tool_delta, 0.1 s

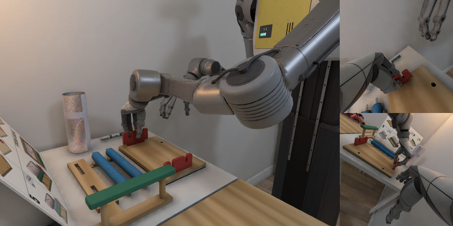R 35 270 895, -8 100 -6, -81 -10 -57, 104, tips 9 -10 133, 25 112 135, 7 113 135, -11 113 131. L -120 302 745, 1 100 2, 57 1 -82, 3, tips 17 -38 134, 25 -57 136, 6 -58 135, -11 -57 131. Base. Camera 351, 0 28 96, 100 -1 0

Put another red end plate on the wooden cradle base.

R500500500 L500500502500500500497t498480493i498513495m500502499r500502499 B500500500
